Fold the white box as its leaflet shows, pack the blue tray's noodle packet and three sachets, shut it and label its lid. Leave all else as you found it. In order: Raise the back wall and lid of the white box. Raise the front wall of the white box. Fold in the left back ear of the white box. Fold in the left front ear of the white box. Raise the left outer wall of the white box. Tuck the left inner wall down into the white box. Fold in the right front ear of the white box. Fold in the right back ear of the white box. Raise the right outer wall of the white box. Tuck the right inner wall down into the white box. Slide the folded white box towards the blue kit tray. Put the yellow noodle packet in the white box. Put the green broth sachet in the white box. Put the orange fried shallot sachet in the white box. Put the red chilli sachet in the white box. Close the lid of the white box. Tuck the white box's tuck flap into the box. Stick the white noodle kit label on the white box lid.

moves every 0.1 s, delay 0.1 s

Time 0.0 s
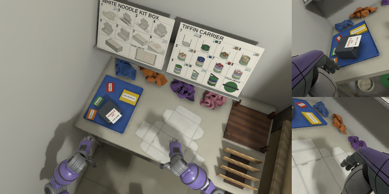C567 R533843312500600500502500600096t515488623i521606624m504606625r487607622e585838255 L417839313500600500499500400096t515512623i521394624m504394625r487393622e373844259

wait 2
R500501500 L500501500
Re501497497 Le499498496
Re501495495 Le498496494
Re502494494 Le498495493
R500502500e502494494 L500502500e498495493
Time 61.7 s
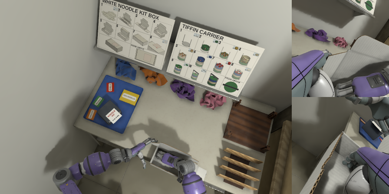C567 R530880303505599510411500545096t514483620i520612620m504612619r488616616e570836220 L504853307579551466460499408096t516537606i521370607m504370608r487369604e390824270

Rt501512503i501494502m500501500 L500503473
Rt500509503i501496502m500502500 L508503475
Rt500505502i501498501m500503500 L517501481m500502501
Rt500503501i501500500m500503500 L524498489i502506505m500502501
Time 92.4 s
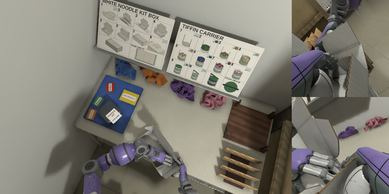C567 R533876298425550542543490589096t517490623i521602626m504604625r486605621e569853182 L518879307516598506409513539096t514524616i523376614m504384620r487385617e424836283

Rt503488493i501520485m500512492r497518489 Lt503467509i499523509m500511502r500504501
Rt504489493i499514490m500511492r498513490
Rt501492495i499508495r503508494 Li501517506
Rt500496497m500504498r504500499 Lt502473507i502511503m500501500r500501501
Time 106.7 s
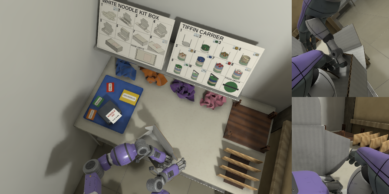C567 R535868301504584555596482520096t515471613i521622614m504623615r487623611e536860205 L517880307511599508408507539096t513522617i521388620m504387621r488382615e425836284

Lt502488504
Lt502489504r500502501
hold
Lt502490504
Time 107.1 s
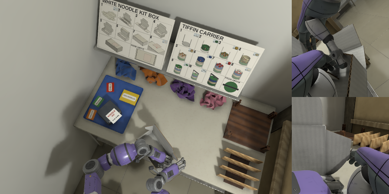C567 R534868301504584555596482520096t515471613i521622614m504623615r487623611e536860205 L517879307511599508408507539096t513521617i521390621m504387621r488383616e425836284

Lt502491503i500500501
R501494500t500504502i500496503m500495503r500496503 Lt502492503
R504474495t500509505i500490507m500490507r500490507e507497506 Li500499500
R508458487500499500500t500512507i500488508m500487508r500488508e511495507 Lt502494502i500498499m500499500
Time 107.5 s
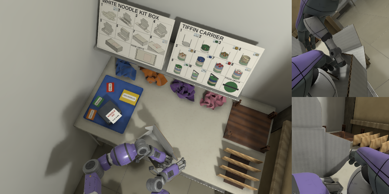C567 R534865301504584555596483520096t515473614i521620615m504621616r487621612e536860205 L517879307511599508408507539096t513522617i521390621m504387621r488383616e425836284

R515460475i500488507m500489507r500488507e514498496 Lt502496502
R520469467500495500500i500494503m500494503r500495503e520501484 L499511499496501495500i500498499m500498500
R521482470500485500500i500496502m500497502r500497502e532502470 L498507500491501492500t502497502i500498499
R518493478500476499500t500502501i500499500r500499501e541499461 L496503502487500489500t502497501
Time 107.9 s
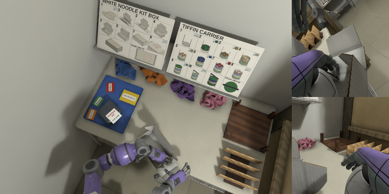C567 R541849289500583556595482527096t515484621i521608623m504609624r487609620e543859204 L517879306512599506409509539096t513523617i521388620m504386621r488384616e425836284

R516497484500471499500t500507501i500492503m500495501e546492456 L495502503485500487500
R514499486500469499500t500501501i500500501m500499500e547485454 L495502504485500486500
R513500487501469499500t500506502i500498501m500498500e548478454 L496502503485500486500
R513500488501469500500t500498501i500504499m500502500e548470457 L496503503485500487500
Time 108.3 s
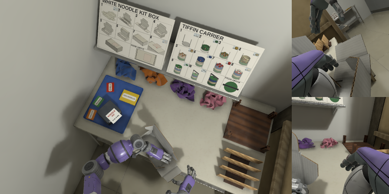C567 R547848282481583552578481560096t515488622i521604625m504605625r487608621e562856186 L517876307524597491411526537096t513522617i521387620m504386621r489383616e424837283

R514500488500469500500e546462460 L496504503485500487500t503499501i500499500
R513500490501473500500e538462468 L497502503488500489500
R508500495501486501500 L497495502497502495500t502500500i500499499
R504500499500496501500 L496489504506505500500
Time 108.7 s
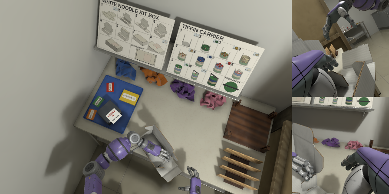C567 R552848276460583538542479589096t515486623i521608624m504607625r487608621e581841170 L515873309536590476415542532096t513520618i521386620m504386621r488384616e425838282

R500500501500501500500 L500501500499499500500t501501500m500499500
R499501500500501499500
hold
hold
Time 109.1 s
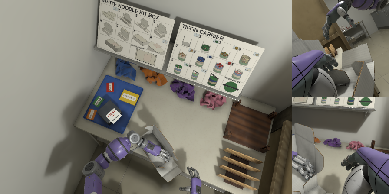C567 R551847276460583538541479589096t515486623i521608624m504607625r487608621e583840169 L515873309535591477415541532096t515522618i521385619m504385621r488384616e425838282

hold
R501501500500500501500 L498496504505504501500
R501500500 L496493507510507503500
R501500500500499501500 L495491509512507503500
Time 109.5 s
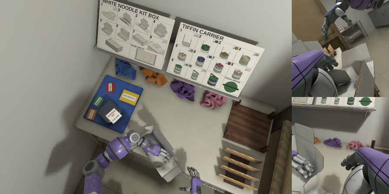C567 R552848276460583538541479589096t515486623i521608624m504607625r487608621e583840168 L514872310534592480416539537096t515521618i521385619m504385621r488384616e425837283

R501500500 L494492509512508504500
L493494511515509506500
L492497513518510507500
L491498513519510508500
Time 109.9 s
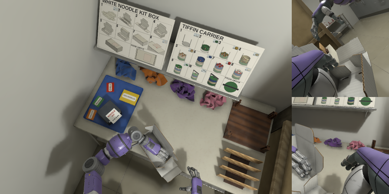C567 R552847276459583538541480589096t515486623i521608624m504607625r487608621e583839168 L511869315525597496419523554096t515521618i521385619m504385621r488384616e425833287

L490502513518510508500
L490513513512511505500
L492522513506510502500
L496516507502506501500
